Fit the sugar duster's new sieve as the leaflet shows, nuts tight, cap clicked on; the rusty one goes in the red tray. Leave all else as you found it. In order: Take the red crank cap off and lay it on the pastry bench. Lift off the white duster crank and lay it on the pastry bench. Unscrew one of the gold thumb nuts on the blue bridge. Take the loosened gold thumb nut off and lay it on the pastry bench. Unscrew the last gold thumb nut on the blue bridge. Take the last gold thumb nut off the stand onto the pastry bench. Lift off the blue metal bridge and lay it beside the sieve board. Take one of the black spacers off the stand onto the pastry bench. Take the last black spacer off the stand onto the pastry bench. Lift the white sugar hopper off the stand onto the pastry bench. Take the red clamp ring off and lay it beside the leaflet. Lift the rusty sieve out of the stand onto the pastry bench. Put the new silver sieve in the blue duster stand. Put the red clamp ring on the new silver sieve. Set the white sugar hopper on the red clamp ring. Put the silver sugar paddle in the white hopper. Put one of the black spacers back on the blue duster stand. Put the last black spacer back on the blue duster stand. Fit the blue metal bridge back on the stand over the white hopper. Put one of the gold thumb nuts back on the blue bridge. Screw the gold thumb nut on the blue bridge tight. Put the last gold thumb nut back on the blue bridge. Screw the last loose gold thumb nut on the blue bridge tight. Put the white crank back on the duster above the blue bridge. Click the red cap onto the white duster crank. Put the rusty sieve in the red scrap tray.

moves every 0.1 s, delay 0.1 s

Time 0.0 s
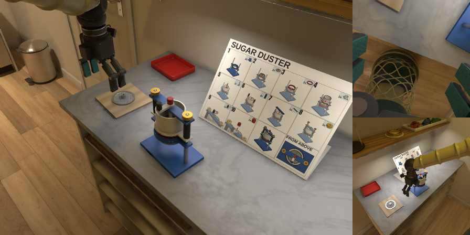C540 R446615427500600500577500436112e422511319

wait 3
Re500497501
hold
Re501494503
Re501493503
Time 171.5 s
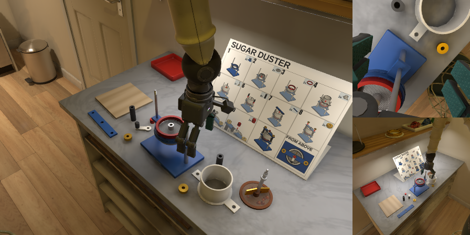C540 R515635383500600501449500414103e479462373

R526521468500518500500
R523523473499516500500
R515522483499512499500
R507516492500507499500
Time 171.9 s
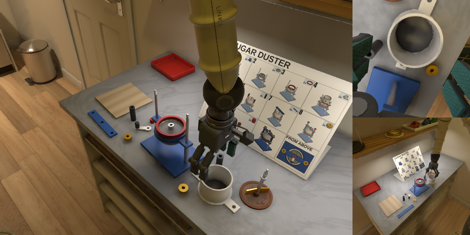C540 R526645369499600500426499432103e494472366

hold
hold
hold
hold
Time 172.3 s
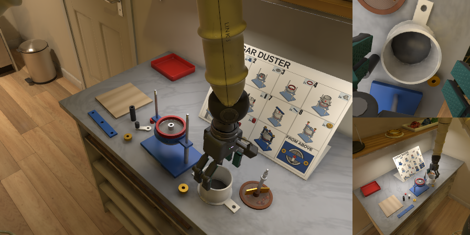C540 R527647367500600500424500435103e496473365

hold
R500511501
R501521501
R501522500
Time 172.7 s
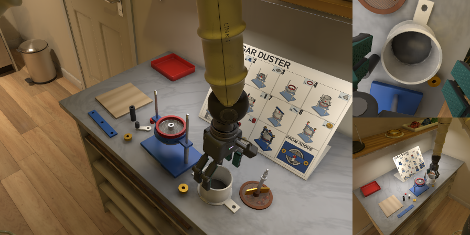C540 R527649368500600500424500435103e497475366

R500517500
R499508499
hold
hold
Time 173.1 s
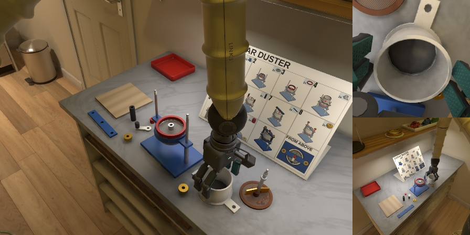C540 R528657368500600500424500435103e502481365

hold
R500500500500500500474
hold
hold
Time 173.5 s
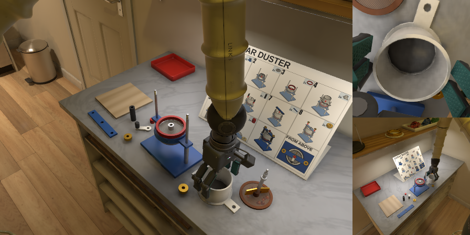C540 R528657368500600500424500435091e502481365

hold
hold
R500495500
R500489500
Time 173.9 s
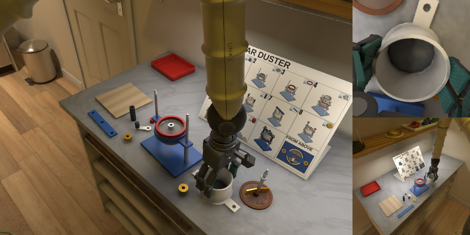C540 R528656368500600500424500435086e502480365

R499480500
R499474500
R499474501
R499481500
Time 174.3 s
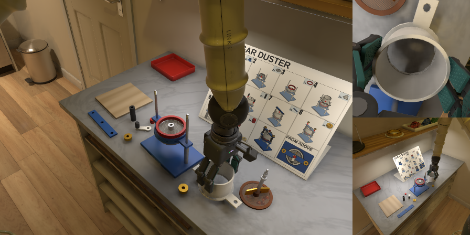C540 R528649368500600501424501435086e497475365

R499490501
R500497500
hold
hold
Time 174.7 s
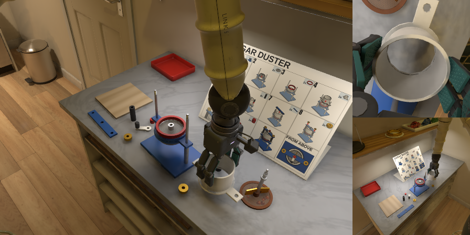C540 R527644368500600500424500435085e493471366

R499486500
R498471501
R497457502
R496450503
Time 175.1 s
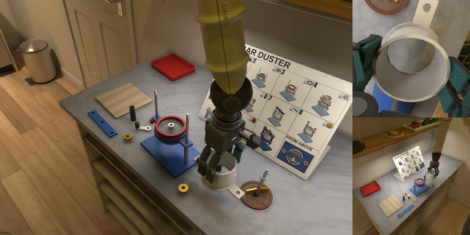C540 R528636368500600501424500435086e485463366

R495447504499501500500e453468503
R494447505e451470503
R492448508e449472504
R489449511e448476505
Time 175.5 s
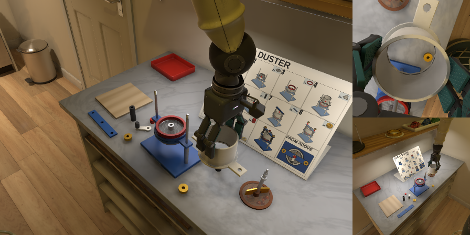C540 R526616369500600500423500436086e469452367

R484453516e447480507
R480458522
R475470530
R470483536
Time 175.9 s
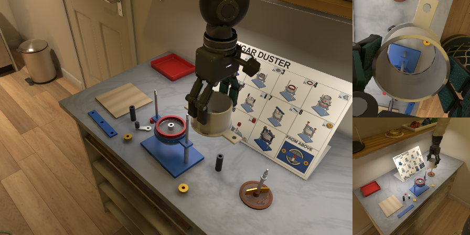C540 R520596376500600500423500436085e446443369

R468498538
R468509539
R469518536
R471523533501501500500
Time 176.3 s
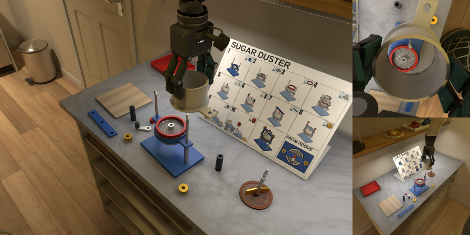C540 R505594395500600499423500436085e429444381

R477522526
R484516518
R492508509
R498502503
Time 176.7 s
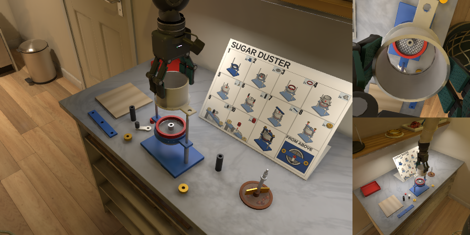C540 R496603405501600499423500437086e428448386

hold
hold
R499502501
R499504501500499500500
